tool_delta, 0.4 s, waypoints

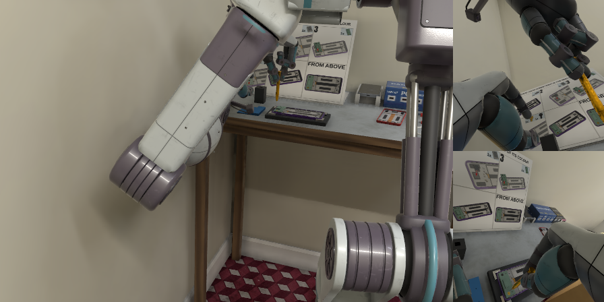R 165 305 1395, 6 100 7, 92 -8 38, 0, tips 22 50 152, 25 67 154, 9 56 79. L 85 351 1495, 44 36 82, 4 91 -42, 12, tips 22 -35 154, 23 -82 155, 9 -54 92. Base. Camera 1254, 1 37 93, 100 -3 0

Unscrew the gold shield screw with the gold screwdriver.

R502500499496492582500t502509497i502490496m500500501 L500500500500500500501t500500500i500500500m500500500 B500500500
